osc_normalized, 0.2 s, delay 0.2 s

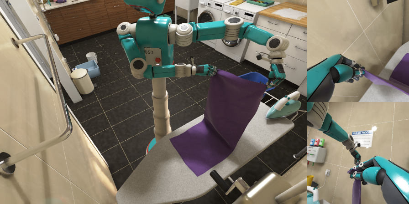R 122 320 1291, -39 84 -38, 53 54 65, 0, tips 9 27 83, 17 34 83, 2 32 85, -8 28 81, -17 30 72. L 216 523 1296, 16 -26 -95, -85 -53 0, 0, tips 10 -30 82, 14 -36 84, 2 -29 83, -8 -29 81, -18 -30 72. Camera 816 242 1771, -65 -24 -72, -25 96 -9

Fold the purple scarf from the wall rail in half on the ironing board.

[-0.003, -0.001, 0.052, 0.000, 0.000, 0.000, 1.00, 0.000, 0.000, 0.000, 0.000, 0.000, 0.000, 0.000, 0.000, 0.000, 0.000, 0.000, 0.000, 0.000, 0.000, 0.000, 0.001, -0.003, 0.052, 0.000, 0.000, 0.000, 0.99, 0.000, 0.000, 0.000, 0.000, 0.000, 0.000, 0.000, 0.000, 0.000, 0.000, 0.000, 0.000, 0.000, 0.000, 0.000]
